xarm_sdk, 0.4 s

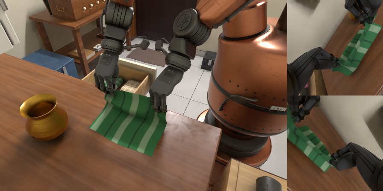R 433 -423 954, 6 2 -100, 100 8 6, 0, tips 13 32 103, 18 40 105, 3 37 105, -11 38 102. L 429 -271 956, 5 -1 -100, -98 17 -5, 0, tips 10 -40 104, 19 -43 106, 3 -42 107, -10 -38 102. Camera 763 -144 1319, -66 -34 -67, -45 89 -1
right.set_servo_cartesian([432.7, -423.1, 954.4, 176.7, -0.8, 94.4])
right.set_gripper_position(0)
right.move_thumb(12.7, 32.1, 103.1)
right.move_index(18.3, 40.4, 105.0)
right.move_middle(3.3, 37.1, 105.0)
right.move_ring(-10.8, 38.4, 102.2)
left.set_servo_cartesian([429.2, -271.4, 955.6, -177.3, 0.1, -99.7])
left.set_gripper_position(0)
left.move_thumb(10.0, -39.9, 104.2)
left.move_index(19.0, -42.6, 105.7)
left.move_middle(3.1, -42.3, 107.0)
left.move_ring(-10.2, -38.2, 102.0)

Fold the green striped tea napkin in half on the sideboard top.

right.set_servo_cartesian([471.1, -426.2, 935.0, 187.1, -0.7, 93.6])
right.move_thumb(17.7, 65.9, 82.5)
right.move_index(14.4, 17.3, 91.2)
right.move_middle(5.1, 26.4, 97.9)
right.move_ring(-10.7, 39.0, 102.1)
left.set_servo_cartesian([467.3, -273.1, 935.8, -187.9, 0.2, -97.7])
left.move_thumb(19.2, -79.4, 78.3)
left.move_index(13.8, -17.8, 91.8)
left.move_middle(4.4, -27.6, 98.2)
left.move_ring(-10.2, -38.9, 102.1)
